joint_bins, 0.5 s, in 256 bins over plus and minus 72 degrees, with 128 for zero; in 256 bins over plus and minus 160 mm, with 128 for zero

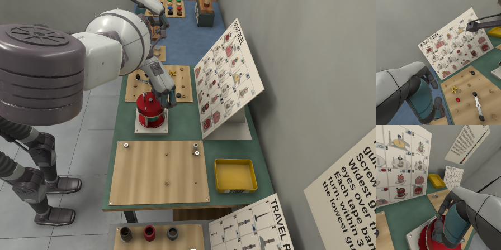R joints 91 18 -110 96 56 -98 142, 645 -9 106, 0 -1 -100, 54 -84 0, 8, tips 24 38 133, 26 79 136, 9 54 92. L joints 60 68 -65 121 42 -64 58, 606 305 188, 0 -1 -100, -100 0 0, 13, tips 24 -35 134, 26 -81 135, 9 -54 93. Torso joints 560. Base. Camera 643 -603 728, 11 62 -78, 99 -7 8

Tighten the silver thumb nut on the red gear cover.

131 132 124 135 120 139 115 14 128 129 128 128 126 127 128 128 129 128 128 128 128 128 128 128 29 128 128 128 128 128 128 128 128 128 128 128 128 128
